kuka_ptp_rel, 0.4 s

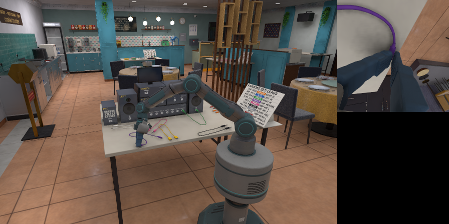R joints -64 48 77 29 56 -52, 239 642 817, -35 20 -92, -93 -20 31, 4. Torso joints 65. Base. Camera -973 705 1511, 91 -20 -36, -22 -98 -1

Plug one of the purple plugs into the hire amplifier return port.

PTP_REL {A1 -0.76, A2 0.72, A3 -1.51, A4 -0.11, A5 -0.70, A6 4.03}
GRIP(8.7)
